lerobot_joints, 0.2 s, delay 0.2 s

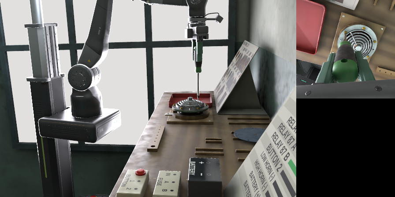R joints -8 29 68 0 83 -28, 578 7 229, 0 0 -100, 58 -81 0, 31. Torso joints 424. Base. Camera 893 -1253 378, -38 90 -23, 93 38 -4
{"j1.pos": -8.0, "j2.pos": 28.5, "j3.pos": 68.4, "j4.pos": -0.1, "j5.pos": 83.1, "j6.pos": -27.7, "grip.pos": 29, "t1.pos": 423.8, "forward.pos": 0.0, "left.pos": 0.0, "turn_left.pos": 0.0}

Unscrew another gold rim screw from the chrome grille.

{"j1.pos": -8.3, "j2.pos": 28.4, "j3.pos": 68.5, "j4.pos": -0.1, "j5.pos": 83.2, "j6.pos": 22.9, "grip.pos": 19, "t1.pos": 423.8, "forward.pos": 0.0, "left.pos": -0.1, "turn_left.pos": 0.0}
